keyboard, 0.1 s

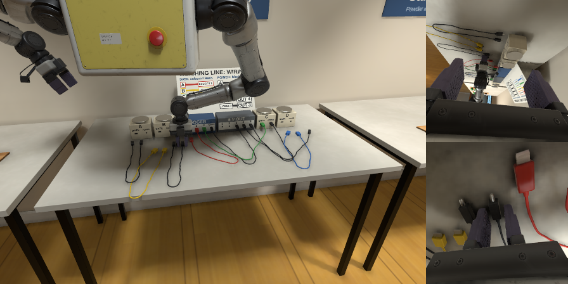R -146 511 964, 0 100 -1, 100 0 7, 24. L -575 241 940, 47 88 7, -15 0 99, 94. Base. Camera 1270, -1 47 88, 100 2 0

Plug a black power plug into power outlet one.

R> f2
